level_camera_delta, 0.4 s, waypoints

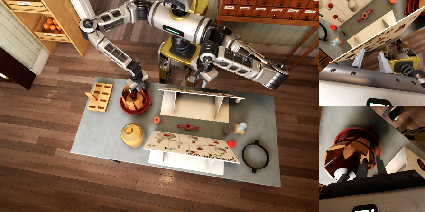R -174 952 509, 0 100 0, 81 0 58, 24. L 142 741 422, 1 100 0, -61 1 79, 40. Base. Camera 1922, -6 92 38, 100 7 0

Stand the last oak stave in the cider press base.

R491459501499500501500 L499500500 B500500500
